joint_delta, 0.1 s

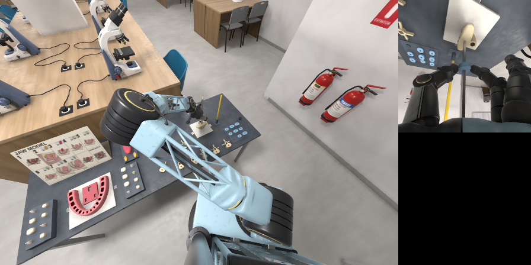R joints -76 60 -52 109 40 21 -48, 674 308 194, 44 -27 -86, 53 85 1, 25, tips 0 -26 175, 30 96 176, 0 22 178, -30 96 176. Torso joints 580. Camera 9 215 998, 54 9 -84, 16 -99 0

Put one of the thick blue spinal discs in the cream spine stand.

R519519531495514472498485t500513496i500500500m500482494r500500500 T499
